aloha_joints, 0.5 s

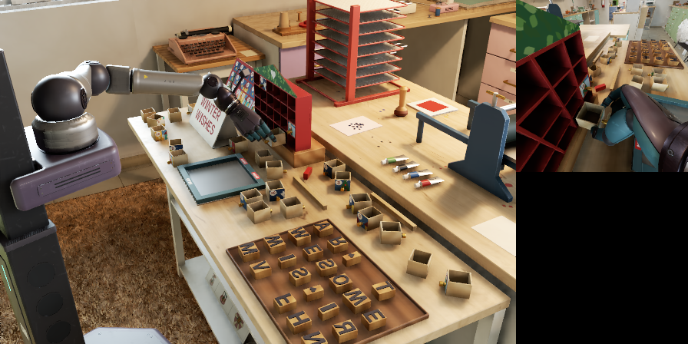R joints -54 101 -81 83 56 44 113, 663 -43 85, 60 -19 -78, -30 -96 0, 24, tips 16 20 124, 16 73 125, 6 45 63, -10 43 56, -22 41 51. Torso joints 756. Base. Camera -339 -1151 788, 57 66 -49, 75 -66 -3
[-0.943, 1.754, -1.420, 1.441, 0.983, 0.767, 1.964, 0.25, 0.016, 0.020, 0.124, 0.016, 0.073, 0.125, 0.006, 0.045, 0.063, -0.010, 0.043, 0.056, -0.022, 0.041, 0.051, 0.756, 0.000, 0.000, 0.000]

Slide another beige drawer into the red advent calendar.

[-0.918, 1.741, -1.413, 1.418, 0.974, 0.774, 1.928, 0.09, 0.018, 0.039, 0.119, 0.018, 0.053, 0.120, 0.007, 0.045, 0.063, -0.011, 0.042, 0.056, -0.021, 0.041, 0.051, 0.756, 0.000, 0.000, 0.000]
